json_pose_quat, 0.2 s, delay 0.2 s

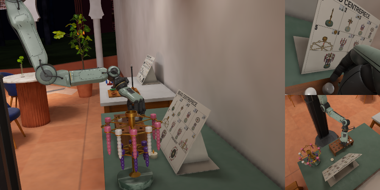R 613 -21 139, 2 -2 -100, 69 -72 2, 21, tips 20 28 148, 20 85 149, 8 52 89, -13 48 80. Camera 400 -1418 594, 17 96 -23, 98 -19 -5
{"arm": {"position": [0.613, -0.021, 0.139], "rotation": [0.011, 0.928, 0.373, 0.005], "gripper": 0.021, "thumb": [0.020, 0.028, 0.148], "index": [0.020, 0.085, 0.149], "middle": [0.008, 0.052, 0.089], "ring": [-0.013, 0.048, 0.080]}}

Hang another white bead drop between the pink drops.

{"arm": {"position": [0.614, -0.021, 0.135], "gripper": 0.017, "thumb": [0.019, 0.033, 0.149], "index": [0.020, 0.081, 0.149], "middle": [0.008, 0.052, 0.088], "ring": [-0.013, 0.048, 0.078]}}
